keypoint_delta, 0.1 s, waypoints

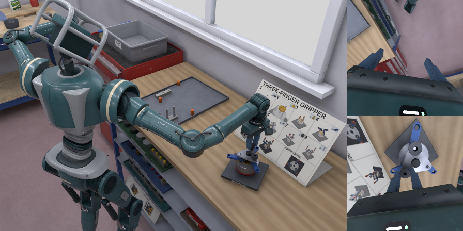R 319 888 984, 0 100 -1, -84 0 -54, 26. L -494 750 1478, 0 100 0, -100 0 4, 110. Base. Camera 1023, -1 60 80, 100 1 0

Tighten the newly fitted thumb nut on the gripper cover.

R500500500478499485521500515 L500500500 B500500500
